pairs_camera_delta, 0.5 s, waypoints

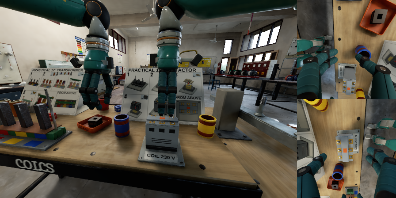R 51 9 302, 0 96 28, -14 27 -95, 99, tips 0 -59 145, 12 58 146, -12 57 147. L -147 10 320, -3 98 20, 14 -20 97, 44, tips 0 31 145, 12 -29 146, -12 -30 146. Base. Camera 249, 0 -96 -27

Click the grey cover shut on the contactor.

R: position x=+46 y=-24 z=-48 rotation rx=-0.2 ry=+0.0 rz=+0.0 grip=+1 thumb thumb_x=+0 thumb_y=-1 thumb_z=+0 index index_x=+0 index_y=+0 index_z=+0 middle middle_x=+0 middle_y=+0 middle_z=+0 | L: position x=+0 y=+0 z=+0 grip=+1 thumb thumb_x=+0 thumb_y=+0 thumb_z=+0 index index_x=+0 index_y=+0 index_z=+0 middle middle_x=+0 middle_y=+0 middle_z=+0 | base forward=+0 left=+0 turn_left=+0.0
